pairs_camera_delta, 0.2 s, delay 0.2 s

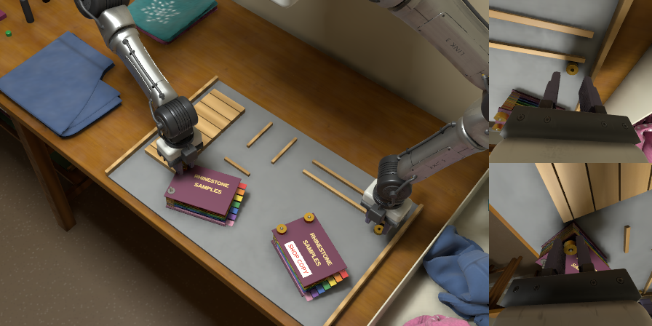R -148 0 1583, 0 58 81, 78 -51 37, 21. L 310 131 1511, -1 58 81, 76 53 -37, 34. Base. Camera 2185, 0 -58 -81

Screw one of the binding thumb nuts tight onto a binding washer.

R: position x=+0 y=+3 z=+2 rotation rx=-0.3 ry=+31.9 rz=+44.9 grip=-6 | L: position x=+0 y=+0 z=-1 | base forward=+0 left=+0 turn_left=+0.0
